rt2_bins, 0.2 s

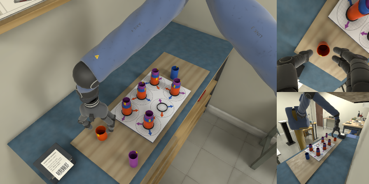R 697 -599 103, -1 0 -100, -98 17 1, 62, tips 0 -43 176, 15 42 178, -15 41 178. Camera 583 -109 887, -9 -65 -76, -99 13 0

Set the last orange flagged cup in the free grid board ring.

0 128 128 120 128 128 128 152 128 128 128 128 128 128 128 128 128
